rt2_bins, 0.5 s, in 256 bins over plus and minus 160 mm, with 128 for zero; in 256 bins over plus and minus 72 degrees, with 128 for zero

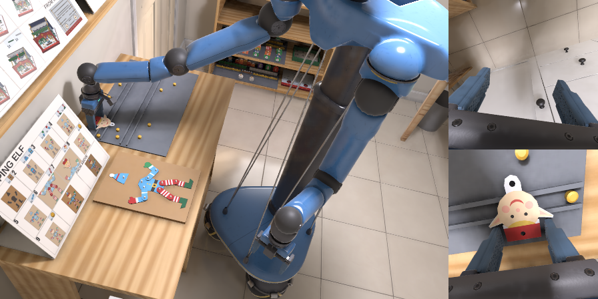R 619 -526 25, 0 1 -100, 72 69 0, 62. L 408 303 27, 3 1 -100, -26 97 0, 94. Base. Camera 964 578 1120, -47 -49 -74, -80 58 13

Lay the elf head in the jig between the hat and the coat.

0 128 128 129 128 128 128 153 128 128 128 128 128 128 0 128 128 128
